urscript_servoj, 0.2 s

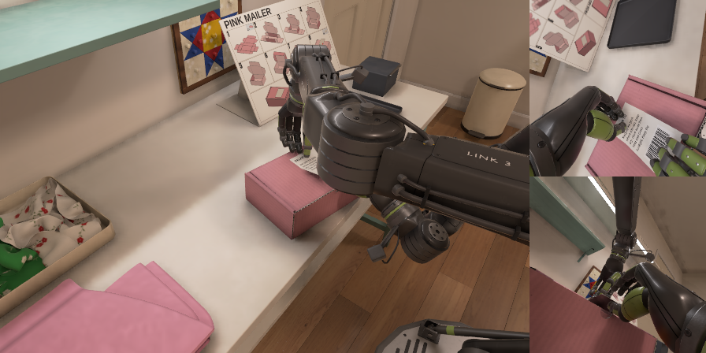R joints 23 5 -75 96 92 96 -99, 454 -15 109, 89 -37 -27, 25 -10 96, 20, tips 15 28 124, 22 63 126, 4 62 125, -13 60 121, -28 62 110. L joints 90 5 -95 63 90 -66 6, 540 -55 94, -19 24 -95, -58 76 31, 9, tips 15 -34 125, 21 -57 124, 4 -58 125, -13 -60 122, -28 -62 109. Torso joints 340. Base. Camera 274 599 596, 38 -67 -64, -87 -50 0
servoj([0.4059, 0.0926, -1.3070, 1.6684, 1.5996, 1.6703, -1.7300]) # right
rq_move(203) # right
set_thumb([0.015, 0.028, 0.124]) # right
set_index([0.022, 0.063, 0.126]) # right
set_middle([0.004, 0.062, 0.125]) # right
set_ring([-0.013, 0.060, 0.121]) # right
set_little([-0.028, 0.062, 0.110]) # right
servoj([1.5668, 0.0795, -1.6572, 1.1023, 1.5730, -1.1585, 0.1112]) # left
rq_move(232) # left
set_thumb([0.015, -0.034, 0.125]) # left
set_index([0.021, -0.057, 0.124]) # left
set_middle([0.004, -0.058, 0.125]) # left
set_ring([-0.013, -0.060, 0.122]) # left
set_little([-0.028, -0.062, 0.109]) # left
set_torso([0.340])
set_base([0.000, 0.000, 0.0000])

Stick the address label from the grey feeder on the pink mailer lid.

servoj([0.3851, 0.0794, -1.3230, 1.6797, 1.5741, 1.6856, -1.7478]) # right
rq_move(191) # right
set_thumb([0.016, 0.025, 0.124]) # right
set_index([0.021, 0.064, 0.125]) # right
set_middle([0.004, 0.063, 0.125]) # right
set_ring([-0.013, 0.064, 0.121]) # right
set_little([-0.028, 0.066, 0.110]) # right
servoj([1.5646, 0.0788, -1.6587, 1.0996, 1.5721, -1.1575, 0.1096]) # left
rq_move(220) # left
set_index([0.021, -0.064, 0.127]) # left
set_middle([0.004, -0.060, 0.126]) # left
set_base([0.000, 0.000, 0.0003])
